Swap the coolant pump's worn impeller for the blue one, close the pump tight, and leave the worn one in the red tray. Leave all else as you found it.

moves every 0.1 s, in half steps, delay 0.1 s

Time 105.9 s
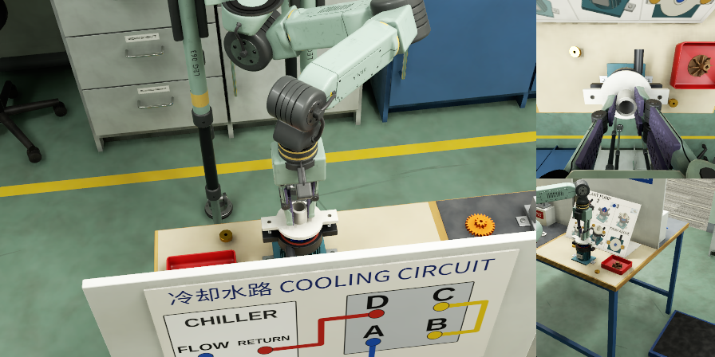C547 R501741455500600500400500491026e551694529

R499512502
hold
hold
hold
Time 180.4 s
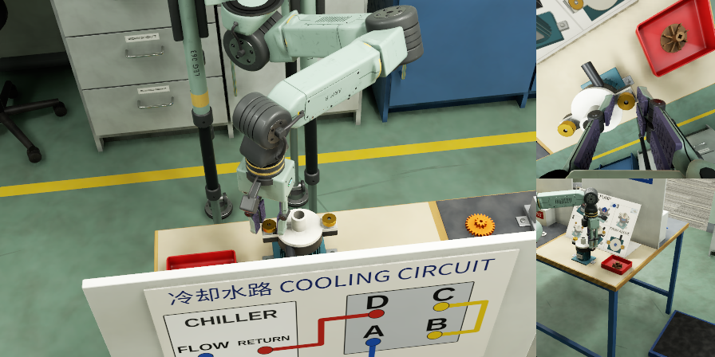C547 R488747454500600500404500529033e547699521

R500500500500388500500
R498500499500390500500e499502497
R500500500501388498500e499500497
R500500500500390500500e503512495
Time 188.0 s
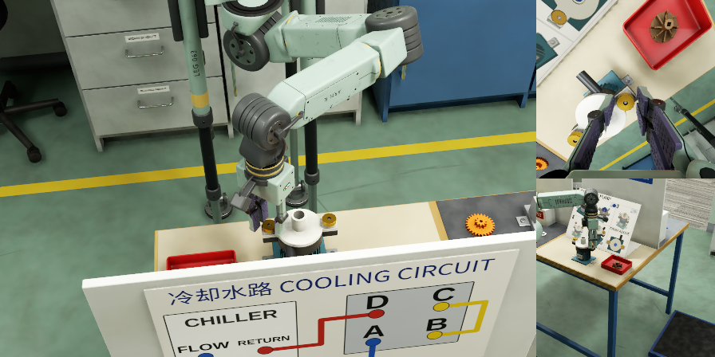C547 R488747454500600500414500550033e547699521

hold
hold
R500500500500500500481
hold
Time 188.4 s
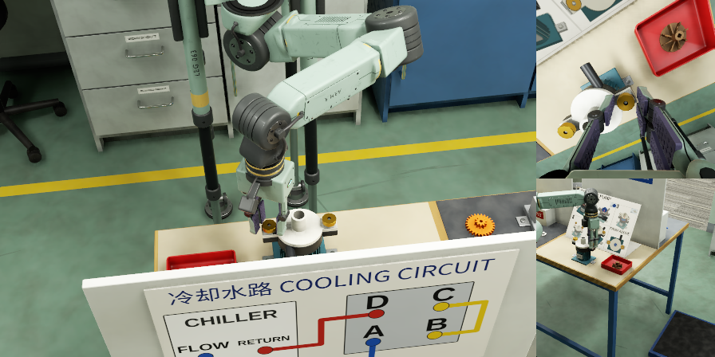C547 R488747454500600500408500540033e547699521

hold
hold
hold
hold
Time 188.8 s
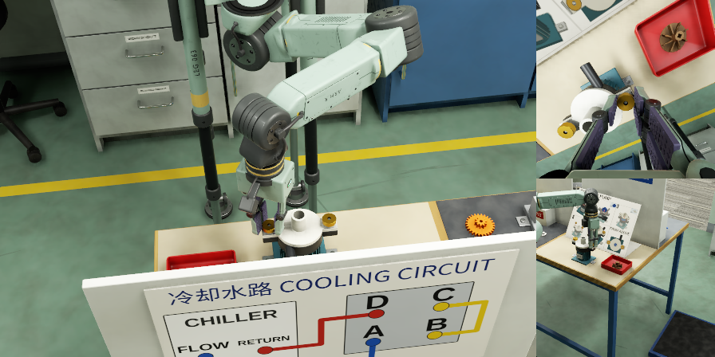C547 R488747454500600500408500540024e547699521

hold
hold
hold
R500500500500504500500
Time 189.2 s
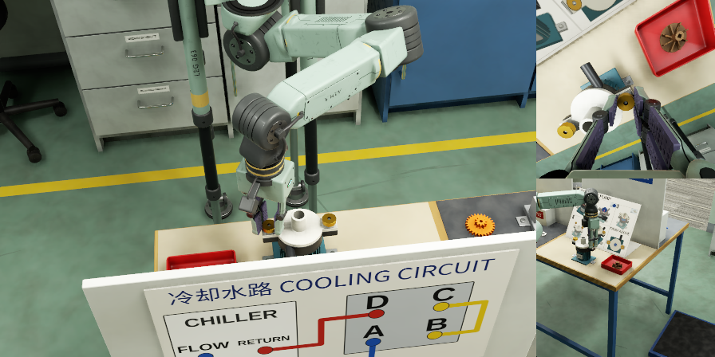C547 R488747454500600500408500539024e547699521

R500498500500514500500
R500498500500546500500
R500498500498580499500
R502498501498598499500
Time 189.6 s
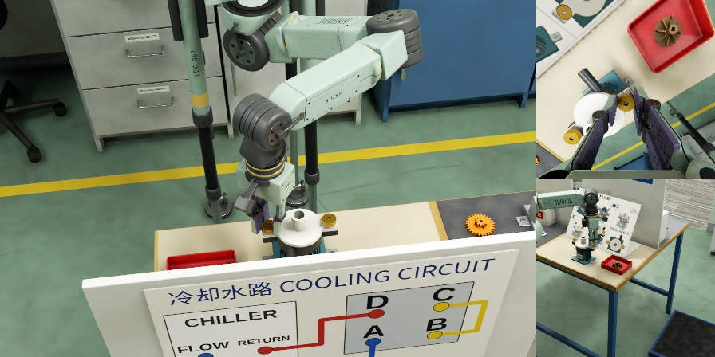C547 R488748454499600500418499557024e548700520

R501498503499600497500
R502496501501600498500
R500496500501600498500
R502496501500602500500e501504498
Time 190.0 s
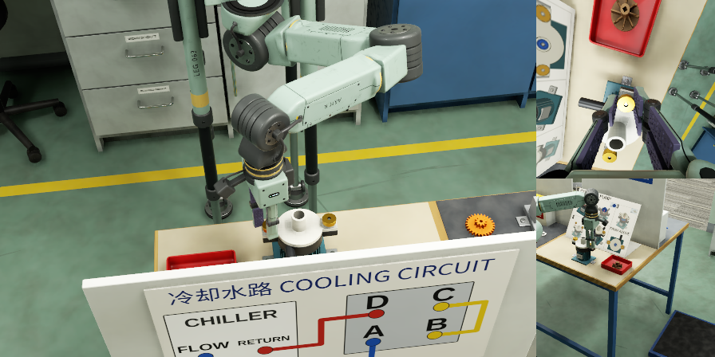C547 R487748454500600500474500596024e548706518

R500496500500596500500
R503496499500564500500
R503496499500526500500e499498502
hold
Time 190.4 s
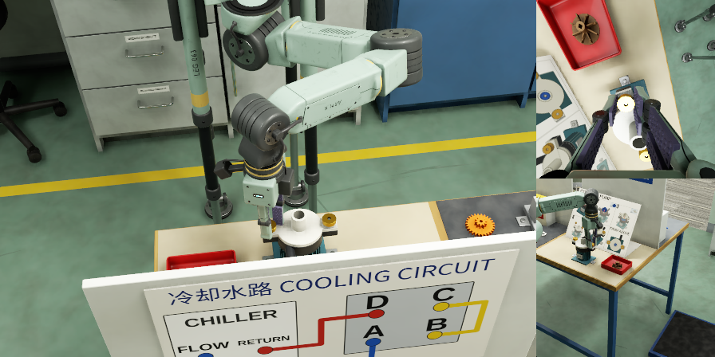C547 R487748454500600500527500596024e549708517

hold
R502496501501544498500e499500497
R502496501500580500500e499492502
R500496500500566500500
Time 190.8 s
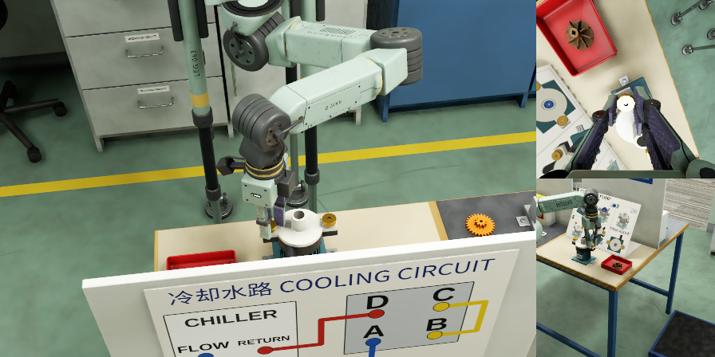C547 R487748454500600500545500589024e549707517

R502496501500528500500
hold
hold
R503496499499502497518
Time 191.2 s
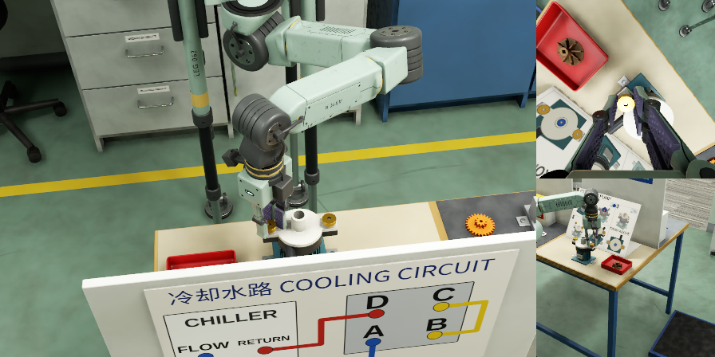C547 R487748454499600500562500579024e549707518

hold
hold
hold
hold
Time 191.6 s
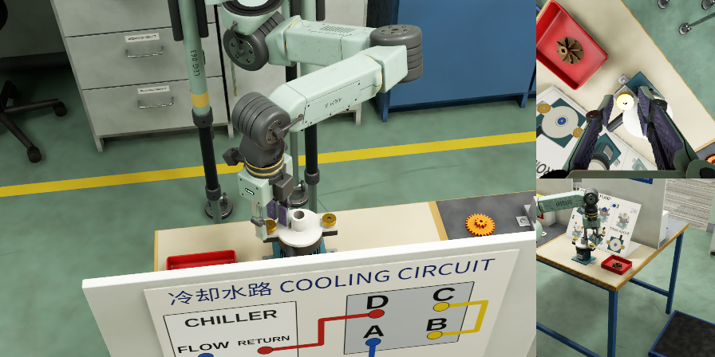C547 R488747454501600500562500578041e548706518

hold
R497498501
R497486501
R500470500
R502454501
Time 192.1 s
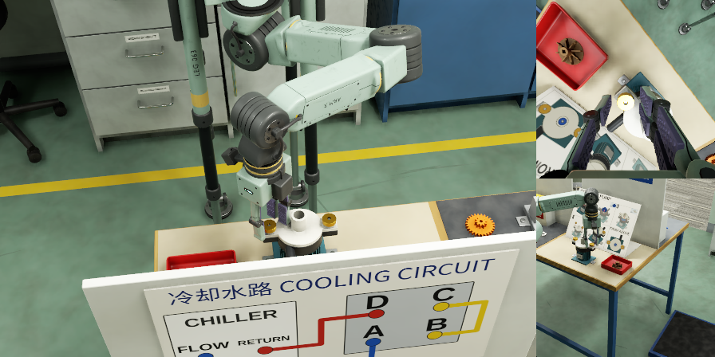C547 R487746454501600500562500578042e548706517

R500444500
R500450500
R500466500
R500486500
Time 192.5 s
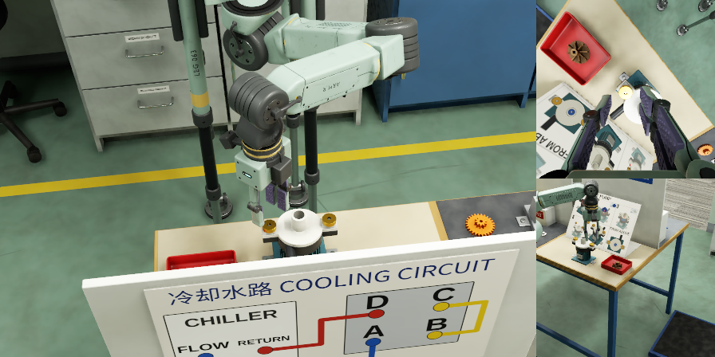C547 R488736454501600500562500578042e546701518

R500496500
R500500500
hold
R499498502500500500540
R499486506500500500540
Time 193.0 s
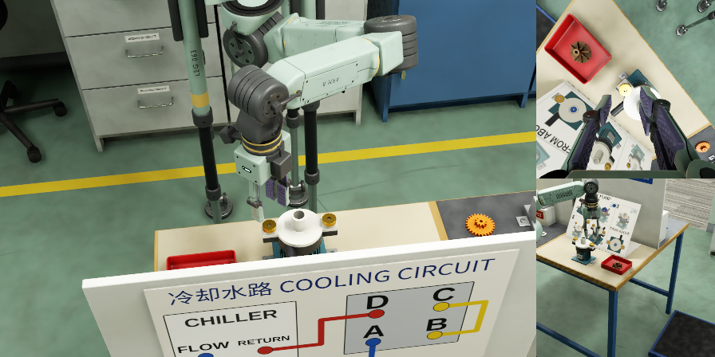C547 R488734454501600500562500578042e546700518

R499472515500500500540
R498452523500500500540
R497438530500500500540
R497438530500500500540
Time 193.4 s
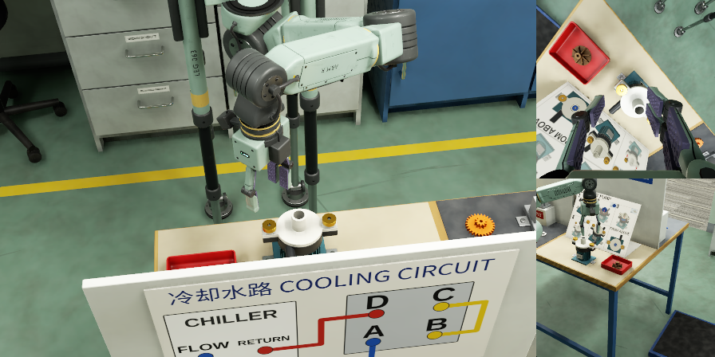C547 R487727458500600500562500578066e545698519

R498448526502500501540
R497464519502500501540
R498480513500500500532e497484510
R499490506
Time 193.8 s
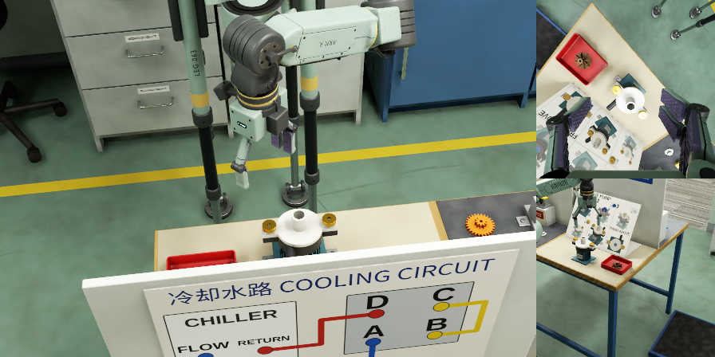C547 R487717463500600500562500578102e544692522

hold
hold
hold
hold
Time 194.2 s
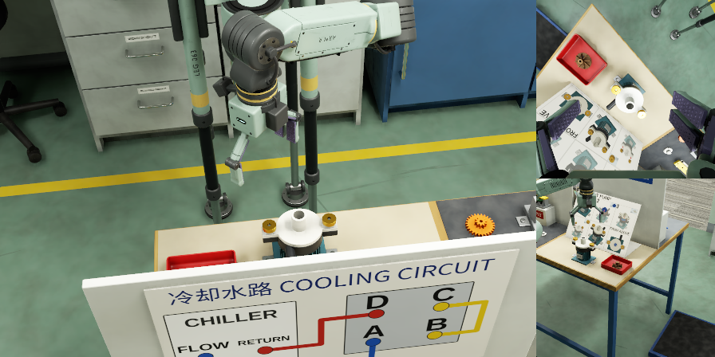C547 R487716463500600500562500578120e544691523

hold
hold
hold
hold
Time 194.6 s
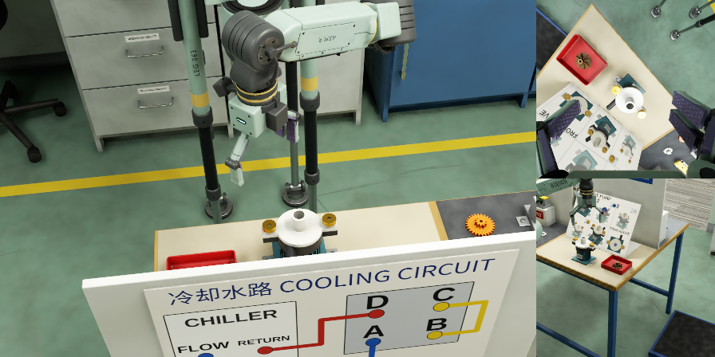C547 R487716463500600500562500578120e544691523

hold
hold
hold
hold
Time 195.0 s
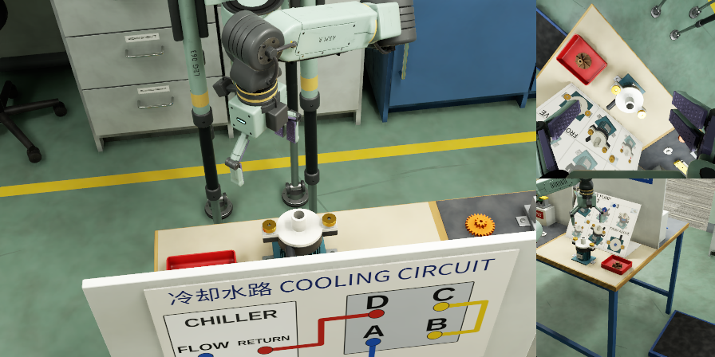C547 R487716463500600500562500578120e544691523

done
